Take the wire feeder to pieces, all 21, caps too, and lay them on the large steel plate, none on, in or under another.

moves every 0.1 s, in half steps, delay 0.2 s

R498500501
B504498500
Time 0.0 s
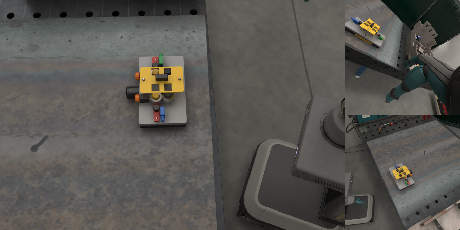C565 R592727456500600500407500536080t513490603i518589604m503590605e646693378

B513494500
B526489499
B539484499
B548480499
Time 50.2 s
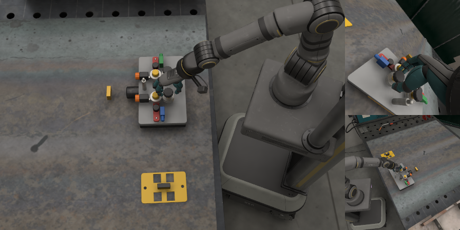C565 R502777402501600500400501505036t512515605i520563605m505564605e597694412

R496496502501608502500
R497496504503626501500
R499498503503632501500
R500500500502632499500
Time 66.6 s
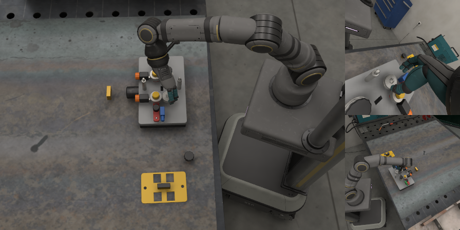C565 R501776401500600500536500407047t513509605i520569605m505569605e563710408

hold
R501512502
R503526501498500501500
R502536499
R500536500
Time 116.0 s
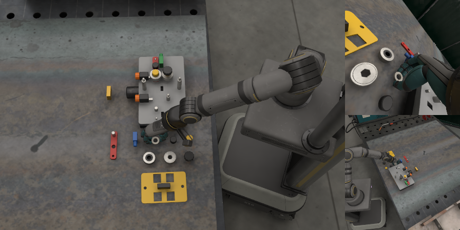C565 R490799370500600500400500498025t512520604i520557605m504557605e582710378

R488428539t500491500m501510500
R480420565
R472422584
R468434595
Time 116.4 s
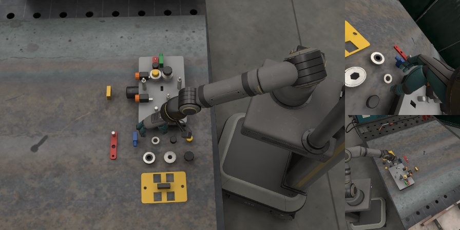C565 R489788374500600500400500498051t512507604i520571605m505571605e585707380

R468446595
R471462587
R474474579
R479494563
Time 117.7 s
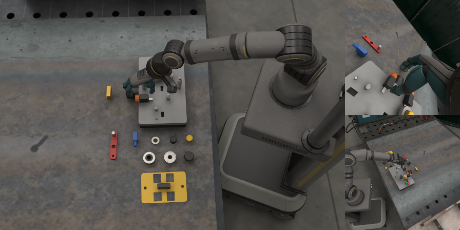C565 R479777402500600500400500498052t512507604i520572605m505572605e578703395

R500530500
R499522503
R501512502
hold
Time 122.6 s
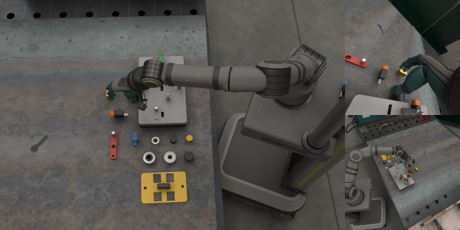C565 R466776397500600500408500540053t512507605i520572606m505573606e568720380

R551476542502586499500
R553480541502584499500
R553484541502584499500
R552484539502584499500
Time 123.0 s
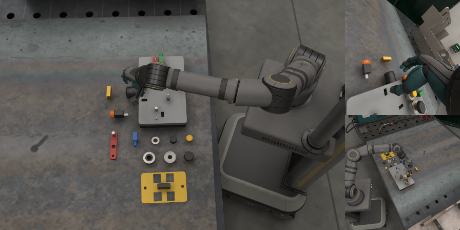C565 R476771405500600500442500581053t512507605i520572606m505573606e571725372

R550486540502586499500e470532503
R551488542499586498500e466530512
R553492541499584498500
R553494541499584498500
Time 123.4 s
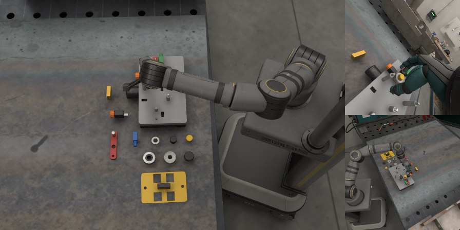C565 R485768411499600500491500600053t512507605i520572606m505573606e568730370

R552496539501584497500
R550502540501584497500
R544510537499574498500
R536516529499560498500
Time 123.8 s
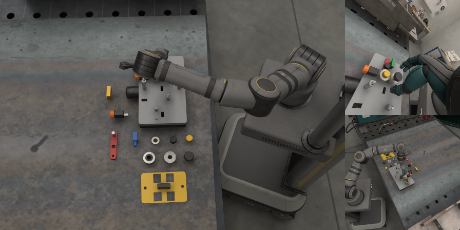C565 R495767418499600500543500590053t512507605i520572606m505573606e562733374

R522514518499536498500
hold
hold
hold
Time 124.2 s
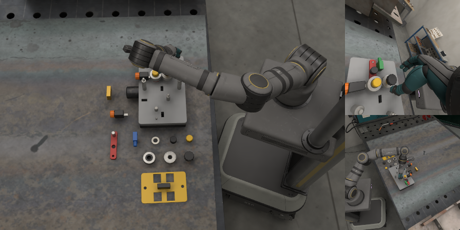C565 R500769423500600500570500571053t512507605i520572606m505573606e558735378

R502514504t501502500i500498500m500497500
R502528504t501505500i500496500m500495500
R502536504m500495500
R502534504t500505500i500496500m500495500
R502528504t500504500i500495500m500495500
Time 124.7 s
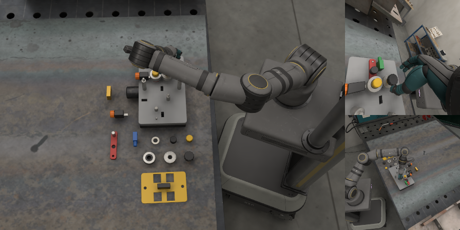C565 R501772423500600500571500571049t513508605i520571606m505570606e557735378

R501522502t499500500i501500500m500499500
R501512502t500505499i500497499m500497499
Rt500501500i500498500m500499500e500508496
Rt500504500i500497500m500497500
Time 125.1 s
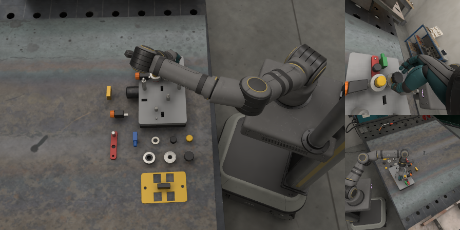C565 R501777423500600500571500571040t513513605i520566606m505565606e558737377

Rt501510499i500494500m500494499
Rt500501500i500499500m501500500
Rt500501500i500498500m500498500
R501500502500498500500t500498500i500495500m500496500
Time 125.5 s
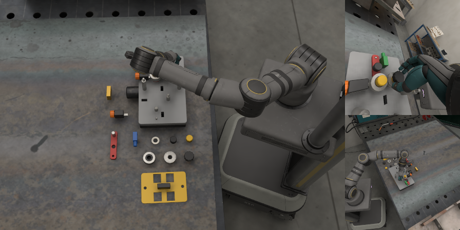C565 R501778423500600500571500571033t513517604i520563605m505562605e557738376

R501498502500494500500t500499500i500495500m500495500
R501498502500490500500i500495500m500495500
R499498503498486501500i500499500m500501500
R499500503498472501500t500506499i500497499m500498499
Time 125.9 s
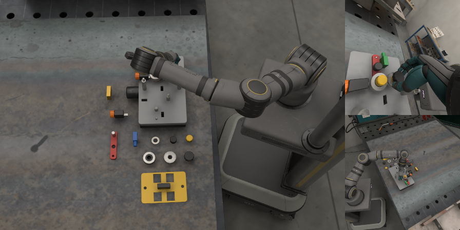C565 R501778423500600500569500572028t513517604i520558605m505558605e558738376

R499500503500454500500t501513498i499494499m500495498
R501500502500422500500t501520495i499491497m500491497
R501498502500396500500i499491497e584464444
R501498502500378500500t501519495i499491497m500491497
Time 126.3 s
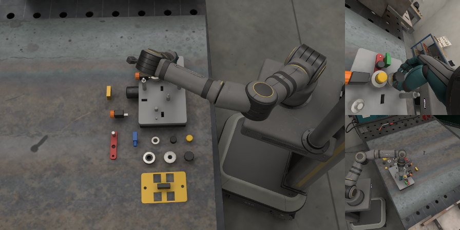C565 R501778423500600500552500585025t514519604i520557605m505557605e561737373

R501498502501372502500
R501498502501370502500
R501498502501370502500
R502498504501370502500t500519494
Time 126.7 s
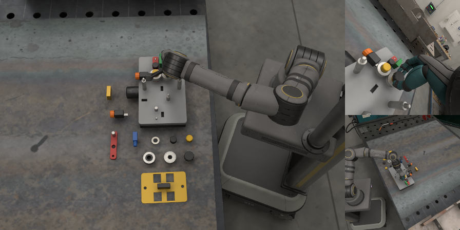C565 R500778423500600499479501598024t514520604i520556605m506557605e577727365

R502500504501372502500
R502500504500384500500
R502502504500398500500
R502502504500408500500
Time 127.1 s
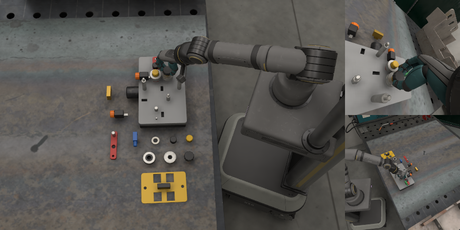C565 R501778423500600500415500552023t514521604i520557605m506557605e591704381

R502498504498412501500
R502498504498416501500
R502498504498416501500t498517495i498489497
R501498502498402501500
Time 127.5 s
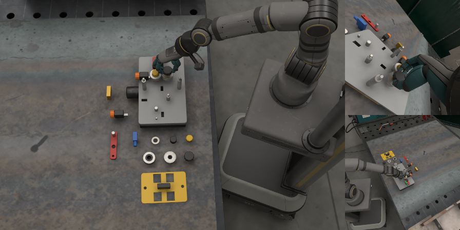C565 R501778423501600501400501496023t515521604i520557605m506558605e594694410

R499498503498386501500
R500498504496374502500e395544493
R500498504496370500500
R500498504497368499500
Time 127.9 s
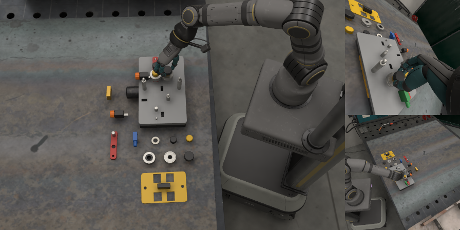C565 R501778423500600502422501438024t513521604i520557605m506558605e585697410

R500500504497370499500
R500500504499370498500
R499500503499370498500e423574515
R499500503499370498500e435570518
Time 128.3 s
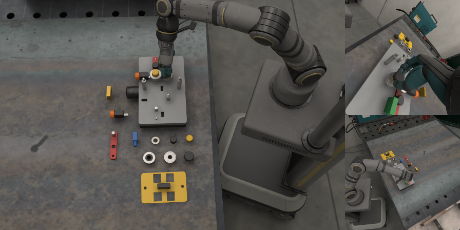C565 R501778423499600501493501400024t513521604i520557605m506558605e567707412

R499500503499374498500e452558525
R499500503499412498500i499491498
R499498503499456498500
hold
